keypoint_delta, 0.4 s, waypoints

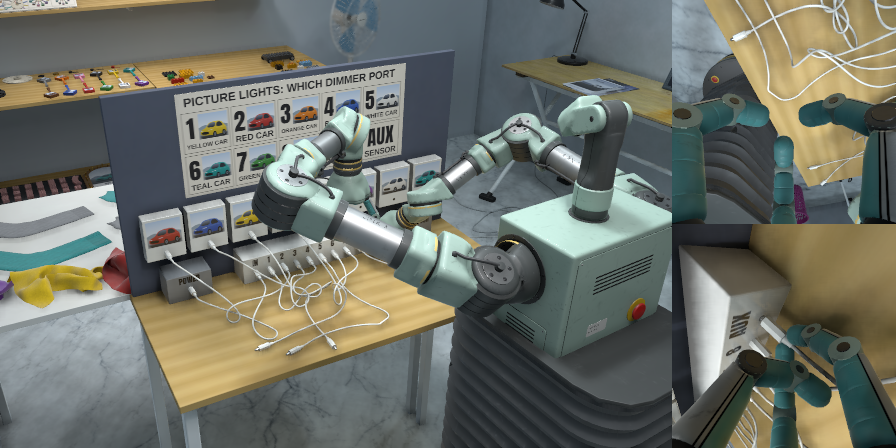R 108 888 1548, -45 77 46, 24 59 -77, 18, tips 0 28 102, 9 6 148, -9 6 148. L 25 696 1262, 0 100 0, -59 0 81, 28, tips 0 22 132, 19 -11 133, -19 -11 133. Base. Camera 924, 0 47 88, 100 0 0

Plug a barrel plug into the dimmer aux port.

R498500505504508490497490512t500500499i489494493m512493492 L500500500497500504502500497t500500501i500500500m500500500 B500500500
